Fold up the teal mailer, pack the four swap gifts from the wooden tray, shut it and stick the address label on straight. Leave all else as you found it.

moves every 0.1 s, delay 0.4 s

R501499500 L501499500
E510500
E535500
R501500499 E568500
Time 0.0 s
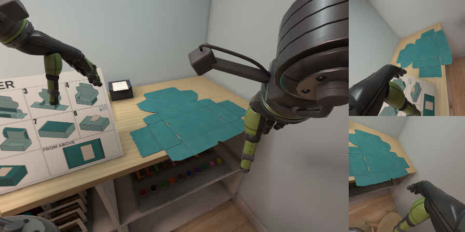C535 R534557306500600500547500588096t515488623i521606624m504606625r487607622l472604602e593511252 L437544339500600500454500411096t515512623i521394624m504394625r487393622l472396602e378539279 E528534

E596500
E611500
E608500
E586500
E552500
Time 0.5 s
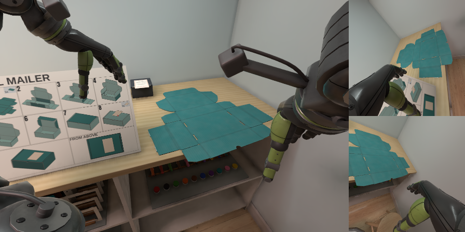C535 R547557298500600500561500579096t515488623i521606624m504606625r487607622l472604602e596511235 L458544348500600500439500421096t515512623i521394624m504394625r487393622l472396602e388539299 E538534

hold
hold
hold
hold
hold
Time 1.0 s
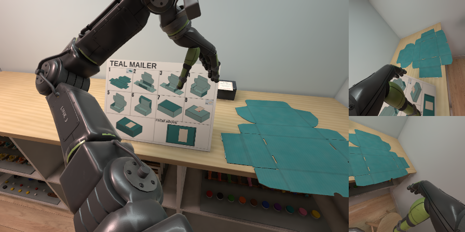C535 R573557269500600500590500544096t515488623i521606624m504606625r487607622l472604602e588511190 L515544354500600500410500456096t515512623i521394624m504394625r487393622l472396602e431539340 E564534

hold
E504497
E521482
E548459
E570440
E573437
E554453
hold
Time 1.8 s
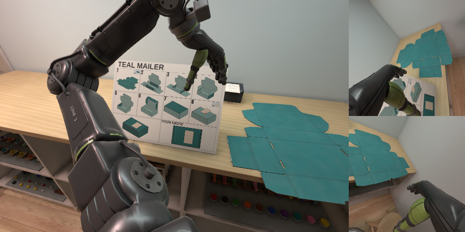C534 R575557265500600500592500539096t515488623i521606624m504606625r487607622l472604602e586512185 L521545353500600500408500461096t515512623i521394624m504394625r487393622l472396602e437539343 E567533

hold
hold
hold
hold
hold
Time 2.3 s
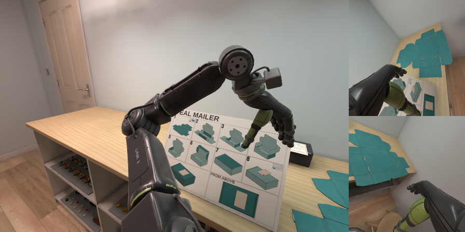C518 R582563239500600500600500508096t515488623i521606624m504606625r487607622l472604602e568518160 L558550339500600500400500491096t515512623i521394624m504394625r487393622l472396602e475545356 E585518

hold
E493501
E479502
E459503
E436504
E414506
E393507
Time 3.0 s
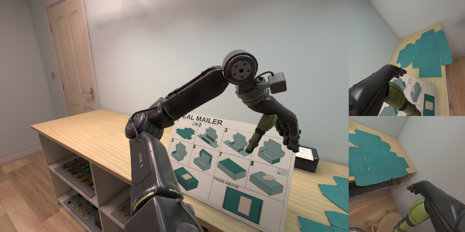C518 R582563239500600500600500509096t515488623i521606624m504606625r487607622l472604602e568518160 L558551339500600500400500491096t515512623i521394624m504394625r487393622l472396602e475545356 E585517

E374508
E357509
E343510
E332511
L501499499 E323512
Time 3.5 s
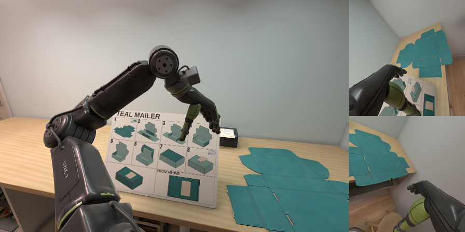C519 R573563267500600500591500542096t515488623i521606624m504606625r487607622l472604602e588517189 L516550353500600500409500458096t515512623i521394624m504394625r487393622l472396602e432544340 E565519

E318512
E317512
E319512
E324512
E333511
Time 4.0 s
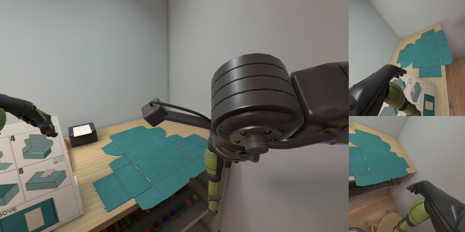C522 R509561313500600500517500598096t515488623i521606624m504606625r487607622l472604602e582516279 L407549315500600500483500401096t515512623i521394624m504394625r487393622l472396602e369543239 E510522

E345511
E359510
E376508
E396507
E418505
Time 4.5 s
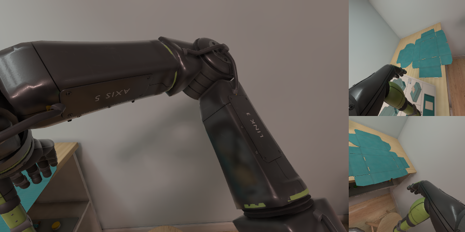C526 R440560291500600500435500576096t515488623i521606624m504606625r487607622l472604602e512515326 L373548214500600500565500424096t515512623i521394624m504394625r487393622l472396602e407542136 E459526

E441504
E464502
hold
hold
hold
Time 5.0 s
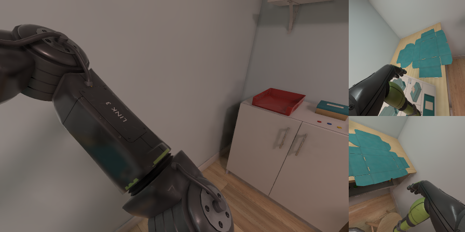C528 R413559240500600500401500516096t515488623i521606624m504606625r487607622l472604602e446514313 L412547137500600500599500484096t515512623i521394624m504394625r487393622l472396602e488541100 E419528

hold
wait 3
B500500495
B500500485
B500500473
B500500461
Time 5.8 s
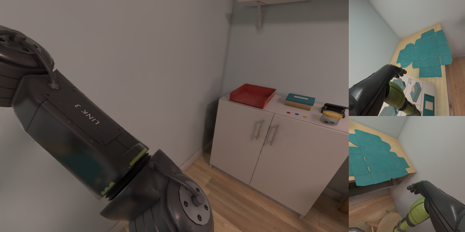C529 R413559232500600500400500507096t515488623i521606624m504606625r487607622l472604602e438514308 L420547130500600500600500493096t515512623i521394624m504394625r487393622l472396602e500541100 E414529

B500500450
B500500441
B500500433
B500500428
B500500425
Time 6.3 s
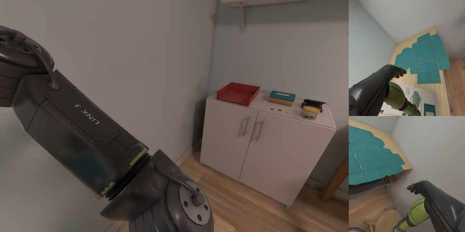C529 R413559232500600500400500507096t515488623i521606624m504606625r487607622l472604602e437514307 L420547130500600501600500493096t515512623i521394624m504394625r487393622l472396602e503541100 E414529

B500500424
B500500425
B500500428
B500500434
B500500441
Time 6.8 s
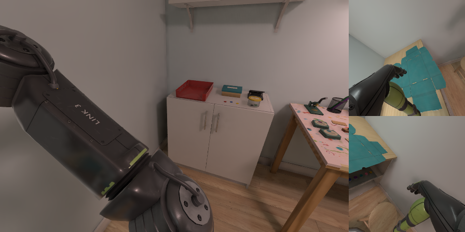C529 R413559232500600500400500507096t515488623i521606624m504606625r487607622l472604602e436514306 L420547130500600500600500493096t515512623i521394624m504394625r487393622l472396602e504541100 E414529

B500500449
B500500459
B500500472
B500500484
hold
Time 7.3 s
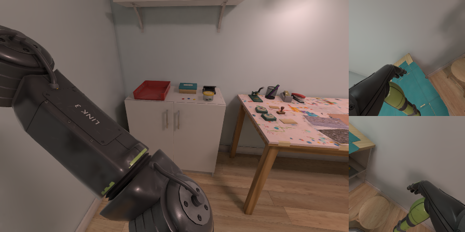C529 R413559232500600500400500507096t515488623i521606624m504606625r487607622l472604602e437514306 L421547130500600500600500493096t515512623i521394624m504394625r487393622l472396602e503541100 E414529

hold
hold
hold
hold
B500500503
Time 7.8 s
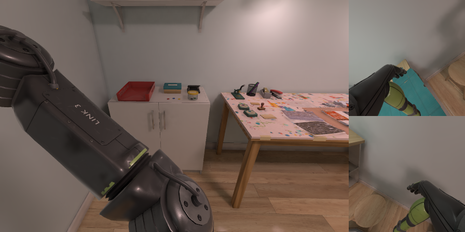C529 R413559232500600500400500507096t515488623i521606624m504606625r487607622l472604602e438514308 L421547130500600500600500493096t515512623i521394624m504394625r487393622l472396602e500541100 E414529

B500500511
B500500520
B500500529
B500500537
B500500546
B500500553
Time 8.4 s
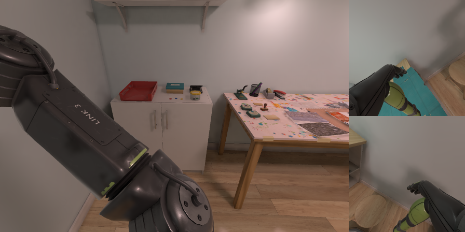C529 R413559232500600500400500507096t515488623i521606624m504606625r487607622l472604602e439514308 L421547130500600500600500493096t515512623i521394624m504394625r487393622l472396602e499541100 E414529

B500500560
B500500566
B500500571
B500500574
B500500577
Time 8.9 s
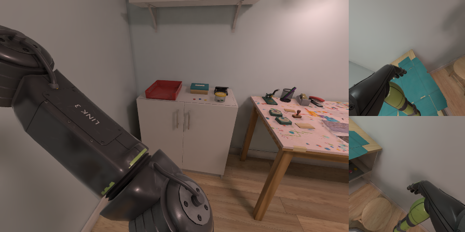C529 R413559232500600500400500507096t515488623i521606624m504606625r487607622l472604602e438514308 L420547130500600500600500493096t515512623i521394624m504394625r487393622l472396602e500541100 E414529

B500500579
B500500580
B500500581
B500500580
B500500578
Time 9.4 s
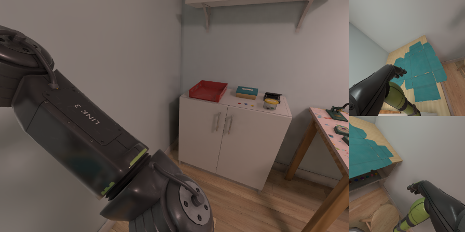C529 R413559232500600500400500507096t515488623i521606624m504606625r487607622l472604602e438514308 L420547130500600501600500493096t515512623i521394624m504394625r487393622l472396602e500541100 E414529

B500500574
B500500569
B500500564
B500500559
B500500552
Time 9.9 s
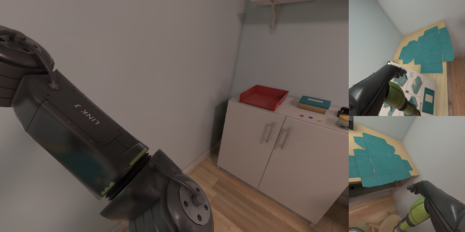C529 R413559232500600500400500507096t515488623i521606624m504606625r487607622l472604602e441514310 L420547130500600501600500493096t515512623i521394624m504394625r487393622l472396602e496541100 E414529

B500500545
B500500537
B500500528
B500500519
B500500510
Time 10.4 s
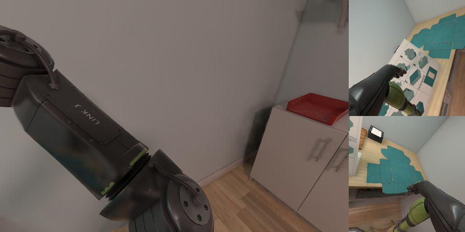C529 R413559232500600500400500507096t515488623i521606624m504606625r487607622l472604602e440514309 L420547130500600501600500493096t515512623i521394624m504394625r487393622l472396602e498541100 E414529

hold
hold
E502501
E515502
E539506
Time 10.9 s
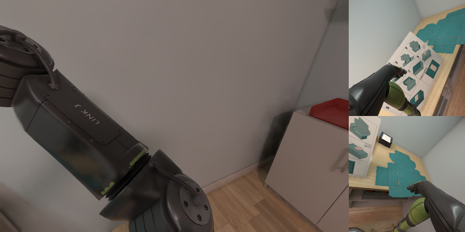C529 R413559232500600500400500507096t515488623i521606624m504606625r487607622l472604602e438514308 L420547130500600501600500493096t515512623i521394624m504394625r487393622l472396602e500541100 E414529

E570510
E601515
E628518
E646521
E654522
E652522
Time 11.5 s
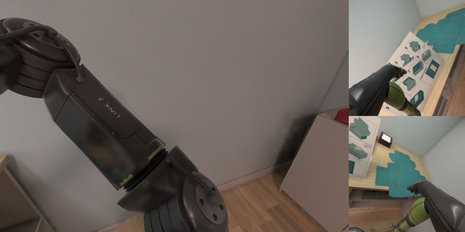C530 R414559244500600500402500521096t515488623i521606624m504606625r487607622l472604602e450513315 L407546141500600500598500479096t515512623i521394624m504394625r487393622l472396602e482540101 E422530

E641520
E621517
E593513
E559508
hold
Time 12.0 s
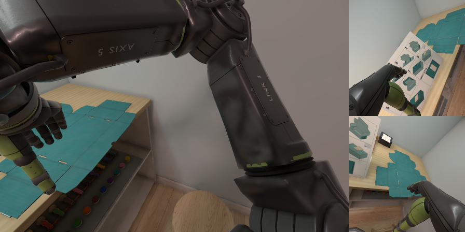C535 R442557294500600500437500578096t515488623i521606624m504606625r487607622l472604602e515511326 L372544218500600500563500422096t515512623i521394624m504394625r487393622l472396602e405538139 E461535

hold
hold
hold
hold
hold
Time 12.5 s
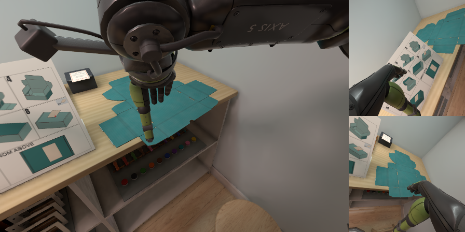C540 R484555314500600500488500599096t515488623i521606624m504606625r487607622l472604602e564509303 L385542286500600500512500401096t515512623i521394624m504394625r487393622l472396602e371537202 E493540

R503509497493501503500
R504520493486503506500
R505523491483504507500
R504521489483504507500
R503519488483504507500
R503517488483504506500
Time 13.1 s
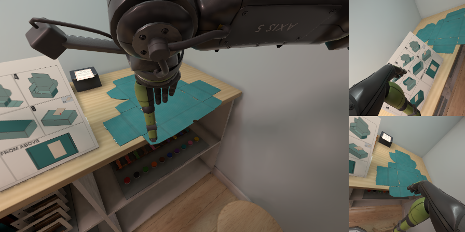C540 R487556313499600496491504600096t515488623i521606624m504606625r487607622l472604602e566511302 L387542289500600500510500400096t515512623i521394624m504394625r487393622l472396602e371537206 E494540

R504515488483504506500
R503513488483505506500
R504511487483505505500
R503510486483505505500
R503508487483505505500e511516502
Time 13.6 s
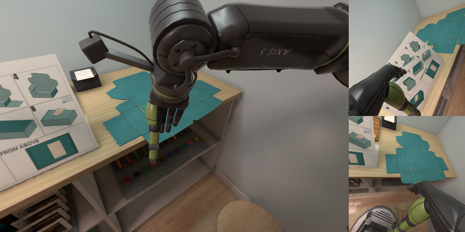C540 R488568306485592465496535594096t515488623i521606624m504606625r487607622l472604602e573522308 L387542289500600500510500400096t515512623i521394624m504394625r487393622l472396602e370537205 E494540

R504506489483505505500
R504504489483505504500
R503503489483505504500
R502502489483506504500
R503501490483506504500
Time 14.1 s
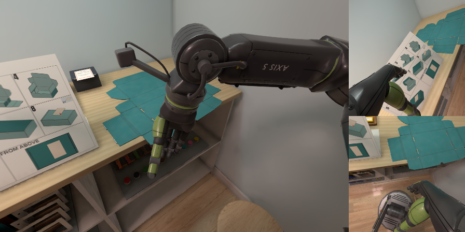C540 R488573297471575440499563578096t515488623i521606624m504606625r487607622l472604602e579532310 L387542289500600500510500400096t515512623i521394624m504394625r487393622l472396602e370537205 E494540

R503499490483505503500
R503497491482505503500
R503496492482506503500
R503496492483506503500e510512497
R504495493483505502500
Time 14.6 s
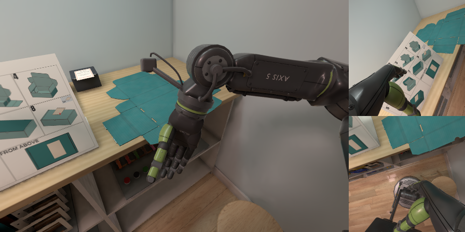C540 R489574291459549423501584554096t515488623i521606624m504606625r487607622l472604602e585542311 L387542289500600500510500400096t515512623i521394624m504394625r487393622l472396602e370537205 E494540

R504494494483505502500
R503493496482506502500
R503492497482506502500
R504492498483505501500
R504492498483505501500
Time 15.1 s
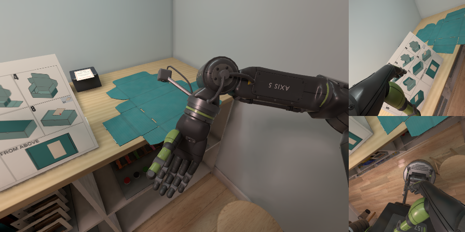C540 R490571286449520417501597523096t515488623i521606624m504606625r487607622l472604602e590550309 L386542289500600500510500400096t515512623i521394624m504394625r487393622l472396602e370537205 E494540

R503491499482505501500
R504491501482505501500e508509495
R504490502482505501500
R505490503483505501500
R505491504483504501500
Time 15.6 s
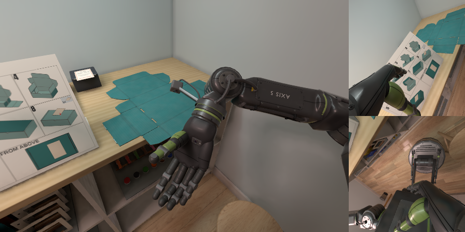C540 R491566284439491421499599490096t515488623i521606624m504606625r487607622l472604602e594558307 L386542289500600500510500400096t515512623i521394624m504394625r487393622l472396602e370537205 E494540

R505491505482504501500
R505491507482504500500
R506491508482504500500
R506492509482504501500
R506492511482504501500
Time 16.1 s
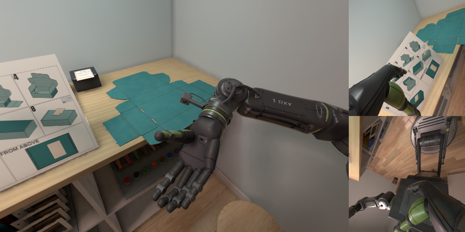C540 R492560286433466434495591458096t515488623i521606624m504606625r487607622l472604602e598563304 L386542289500600500510500400096t515512623i521394624m504394625r487393622l472396602e370537205 E494540

R506492512482503500500e506505494
R507492513482503500500
R507493513482503500500
R507495513482503500500
R507496514482503500500
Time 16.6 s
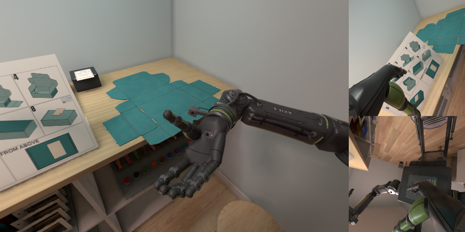C540 R494555292429446455490571430096t515488623i521606624m504606625r487607622l472604602e602569301 L386542289500600500510500400096t515512623i521394624m504394625r487393622l472396602e370537205 E494540

R507496515482503500500
R508497516482503500500
R508499517482502501500
R508500517482502501500
R509501518482502500500e506504494
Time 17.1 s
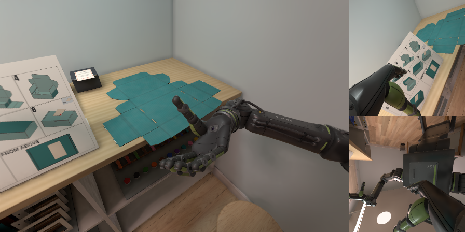C540 R498552300426435481486543411096t515488623i521606624m504606625r487607622l472604602e605573297 L386543289500600500510500400096t515512623i521394624m504394625r487393622l472396602e370538205 E494540

R509502519482502500500
R509502519481502501500
R509504519481502501500
R509506520482501501500
R510507520482501501500
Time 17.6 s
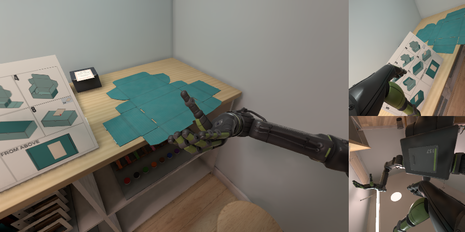C540 R501551310426433507482510402096t515488623i521606624m504606625r487607622l472604602e608576294 L386543289500600500510500400096t515512623i521394624m504394625r487393622l472396602e370537205 E494540

R511508519482502501500
R511510519482502502500e504502494
R510511519482501502500
R510512518482501502500
R511514518482501502500
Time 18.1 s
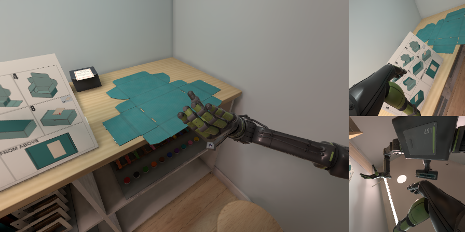C540 R506554322427439532480475405096t515488623i521606624m504606625r487607622l472604602e610579290 L386542289500600500510500400096t515512623i521394624m504394625r487393622l472396602e370537205 E494540

R512515517482501502500
R512517517481501502500
R512518517482501503500
R512519516482501503500
R513521515482501503500
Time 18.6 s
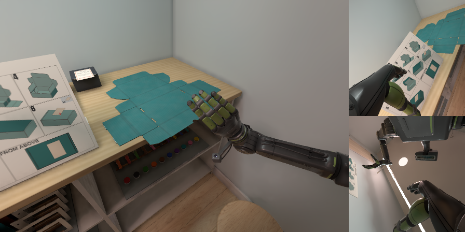C540 R512561333430452552479444420096t515488623i521606624m504606625r487607622l472604602e612582287 L386542289500600500510500400096t515512623i521394624m504394625r487393622l472396602e370537205 E494540

R513523514482501503500
R513524513482501503500
R513524513482501504500e503501495
R514525513482501504500
R514526513482501504500
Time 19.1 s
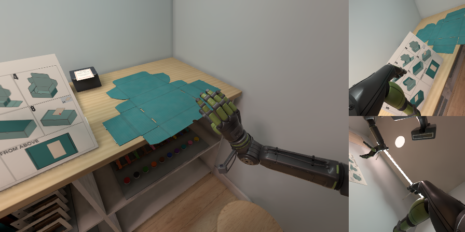C540 R519572343433470567482419445096t515488623i521606624m504606625r487607622l472604602e614584282 L386542289500600500510500400096t515512623i521394624m504394625r487393622l472396602e370537205 E494540

R515528511482501505500
R515530509483502505500
R514532507483502505500
R513531506483501504500
R509519503490501503500
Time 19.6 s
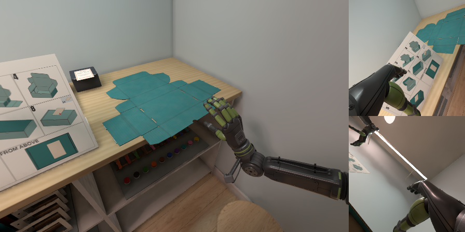C540 R526587350435490575488404476096t515488623i521606624m504606625r487607622l472604602e615586279 L386542289500600500510500400096t515512623i521394624m504394625r487393622l472396602e370537206 E494540

R504505501497501501500
hold
hold
hold
hold
